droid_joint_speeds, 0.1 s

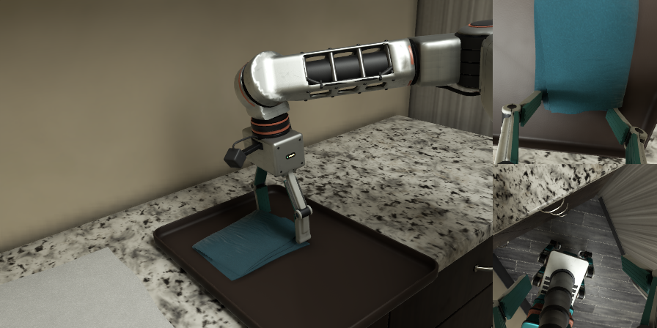R joints 124 7 -97 95 -89 103 -159, 418 29 1159, 0 0 -100, 51 -86 0, 144. L joints 91 -7 95 106 59 110 -5, 410 591 942, 7 -7 -100, 77 64 0, 110. Torso joints 315. Camera -339 528 1376, 91 15 -39, 14 -99 -5

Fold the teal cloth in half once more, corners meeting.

[0.00, -0.01, 0.00, -0.01, 0.00, 0.00, 0.00, 0.00, -0.07, 0.08, -0.01, -0.15, 0.04, 0.02, 0.13, 0.03, 0.000]
